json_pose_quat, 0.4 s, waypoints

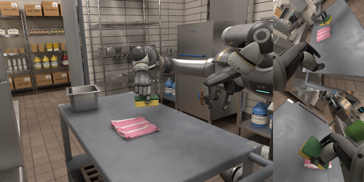R 635 -270 956, 0 0 -100, 41 91 0, 30, tips 13 9 105, 13 68 106, 5 36 57, -8 35 51, -18 33 46. L 620 70 1014, 0 0 -100, -50 87 0, 12, tips 13 -22 104, 13 -57 105, 5 -37 62, -8 -34 55, -17 -32 50. Camera 1069 449 1201, -46 -85 -24, -87 48 -4
{"right": {"position": [0.635, -0.270, 0.956], "rotation": [0.002, -0.210, -0.978, 0.000], "gripper": 0.030, "thumb": [0.013, 0.009, 0.105], "index": [0.013, 0.068, 0.106], "middle": [0.005, 0.036, 0.057], "ring": [-0.008, 0.035, 0.051], "little": [-0.018, 0.033, 0.046]}, "left": {"position": [0.620, 0.070, 1.014], "rotation": [0.001, 0.259, -0.966, 0.001], "gripper": 0.012, "thumb": [0.013, -0.022, 0.104], "index": [0.013, -0.057, 0.105], "middle": [0.005, -0.037, 0.062], "ring": [-0.008, -0.034, 0.055], "little": [-0.017, -0.032, 0.050]}}

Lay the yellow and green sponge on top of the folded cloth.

{"right": {"position": [0.709, -0.234, 0.940], "rotation": [-0.001, -0.211, -0.978, 0.000], "gripper": 0.015, "thumb": [0.014, 0.020, 0.104], "index": [0.013, 0.058, 0.105], "middle": [0.005, 0.037, 0.059], "ring": [-0.008, 0.034, 0.051], "little": [-0.018, 0.033, 0.048]}, "left": {"rotation": [0.001, 0.258, -0.966, 0.001], "gripper": 0.013, "middle": [0.005, -0.037, 0.063], "ring": [-0.008, -0.033, 0.055]}}
